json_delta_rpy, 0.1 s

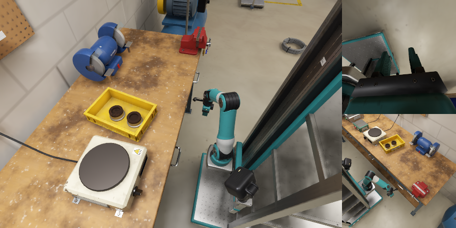R 379 -428 526, -1 0 -100, -5 -100 0, 44. Camera 416 463 1644, 16 -58 -80, -97 -25 -1

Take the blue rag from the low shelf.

{"arm": {"position": {"x": 0.1, "y": -0.1, "z": -9.1}}}
